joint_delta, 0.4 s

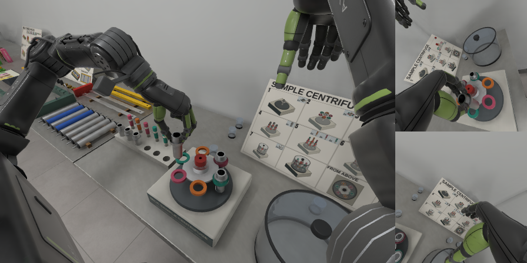R joints 131 34 -84 70 -89 99 -144, 520 -212 422, 0 0 -100, 100 0 0, 96, tips 15 -12 123, 21 106 124, 4 106 125, -13 107 122, -28 104 102. L joints 119 29 -85 110 101 -67 34, 388 -22 254, 0 0 -100, -60 80 0, 16, tips 15 -31 124, 24 -62 125, 6 -62 125, -10 -42 56, -22 -41 51. Torso joints 331. Base. Camera 164 -307 550, 57 54 -62, 67 -74 -3

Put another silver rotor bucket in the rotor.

R501497500495500501498500 L517368484443469525581485t502481494i497509497m500508496r499500501l500500500 T498 B500500500
